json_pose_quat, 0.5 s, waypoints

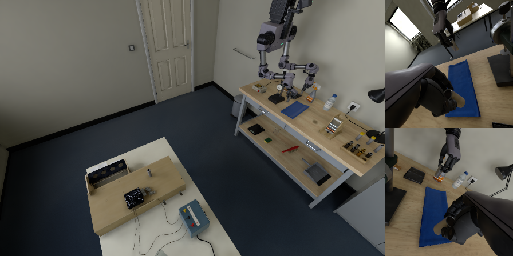R 457 -137 1095, -1 0 -100, 49 87 0, 20, tips 15 30 124, 22 65 125, 5 65 125, -12 43 55, -28 40 50. L 457 131 1095, -1 0 -100, -40 92 0, 20, tips 15 -29 124, 22 -64 125, 5 -64 126, -12 -43 56, -28 -40 50. Base. Camera 1111 -1857 2192, -57 41 -71, 59 81 -1
{"right": {"position": [0.457, -0.137, 1.095], "rotation": [0.004, -0.252, -0.968, 0.001], "gripper": 0.020, "thumb": [0.015, 0.030, 0.124], "index": [0.022, 0.065, 0.125], "middle": [0.005, 0.065, 0.125], "ring": [-0.012, 0.043, 0.055], "little": [-0.028, 0.040, 0.050]}, "left": {"position": [0.457, 0.131, 1.095], "rotation": [0.004, 0.203, -0.979, 0.001], "gripper": 0.020, "thumb": [0.015, -0.029, 0.124], "index": [0.022, -0.064, 0.125], "middle": [0.005, -0.064, 0.126], "ring": [-0.012, -0.043, 0.056], "little": [-0.028, -0.040, 0.050]}, "base": [0.000, 0.000, 0.000]}

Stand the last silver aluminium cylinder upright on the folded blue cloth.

{"right": {"position": [0.492, -0.109, 1.000], "rotation": [-0.001, -0.219, -0.976, 0.001], "gripper": 0.005, "thumb": [0.017, 0.048, 0.118], "index": [0.021, 0.056, 0.123], "middle": [0.005, 0.057, 0.121], "little": [-0.027, 0.039, 0.051]}, "left": {"position": [0.493, 0.099, 1.000], "rotation": [0.000, 0.132, -0.991, 0.000], "gripper": 0.005, "thumb": [0.017, -0.049, 0.118], "index": [0.021, -0.054, 0.122], "middle": [0.005, -0.053, 0.121]}}
